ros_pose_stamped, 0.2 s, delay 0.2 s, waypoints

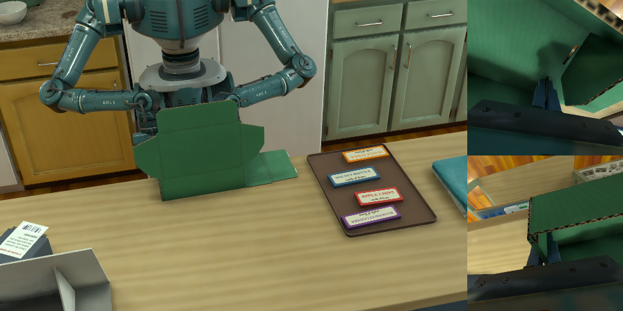R 471 -129 898, 44 1 -90, -2 100 0, 9. L 497 96 877, 31 6 -95, -24 97 -2, 3. Base. Camera 1850 -113 1938, -80 12 -59, 18 98 -4
right_pose: {position: {x: 0.4706, y: -0.1288, z: 0.8980}, orientation: {x: -0.010, y: 0.974, z: 0.004, w: 0.225}}
right_gripper: {position: 0.0093}
left_pose: {position: {x: 0.4969, y: 0.0958, z: 0.8775}, orientation: {x: -0.120, y: 0.980, z: 0.011, w: 0.158}}
left_gripper: {position: 0.0030}
base: {forward: 0.0000, left: 0.0000, turn_left: 0.000}

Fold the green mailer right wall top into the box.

right_pose: {position: {x: 0.4695, y: -0.1264, z: 0.8653}, orientation: {x: -0.007, y: 0.976, z: 0.004, w: 0.217}}
right_gripper: {position: 0.0063}
left_pose: {position: {x: 0.4965, y: 0.0952, z: 0.8712}, orientation: {x: -0.119, y: 0.982, z: 0.006, w: 0.148}}
left_gripper: {position: 0.0046}
base: {forward: 0.0001, left: -0.0002, turn_left: 0.000}
